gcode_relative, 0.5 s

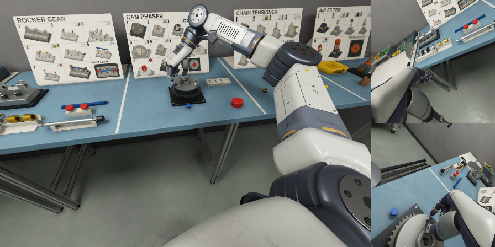R 591 -283 86, 1 -1 -100, 3 100 -1, 7, tips 15 31 124, 15 63 126, 6 43 74, -10 40 66, -21 39 59. L 399 400 164, 0 0 -100, -100 0 0, 96, tips 15 12 123, 21 -106 124, 4 -106 125, -13 -107 122, -28 -104 102. Base. Head -31 46. Camera 119 -41 384, 60 -35 -72, -51 -86 0

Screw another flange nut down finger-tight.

T1 G91 G1 X0.2 Y1.0 Z-0.1 A0.2 B0.2 C21.6 S7.4
